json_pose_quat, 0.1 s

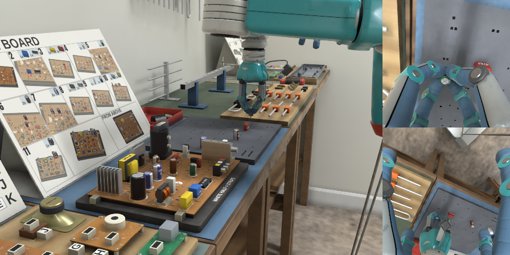R 286 49 210, 0 0 -100, 0 100 0, 126, tips 0 -73 123, 72 0 123, 0 72 123, -72 0 123. L 437 160 36, 0 0 -100, -96 30 0, 7, tips 0 8 123, 10 0 123, 0 -12 123, -10 0 123. Base. Camera -154 1114 296, 62 -74 -27, -77 -64 0
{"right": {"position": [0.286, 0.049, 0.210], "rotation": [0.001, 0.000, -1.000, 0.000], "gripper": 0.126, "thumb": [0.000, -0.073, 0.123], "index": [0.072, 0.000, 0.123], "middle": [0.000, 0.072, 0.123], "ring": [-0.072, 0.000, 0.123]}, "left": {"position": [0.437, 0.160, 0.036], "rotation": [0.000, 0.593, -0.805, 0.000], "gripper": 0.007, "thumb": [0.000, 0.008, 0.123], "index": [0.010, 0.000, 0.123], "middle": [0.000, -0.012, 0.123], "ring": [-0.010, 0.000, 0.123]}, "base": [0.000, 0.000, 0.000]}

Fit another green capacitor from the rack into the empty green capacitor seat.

{"right": {"rotation": [0.000, 0.000, -1.000, 0.000]}, "left": {"position": [0.436, 0.162, 0.040], "rotation": [0.000, 0.598, -0.801, 0.000], "gripper": 0.000, "thumb": [0.000, -0.005, 0.114], "index": [-0.011, 0.000, 0.110], "middle": [0.000, 0.008, 0.110], "ring": [0.009, 0.000, 0.110]}}
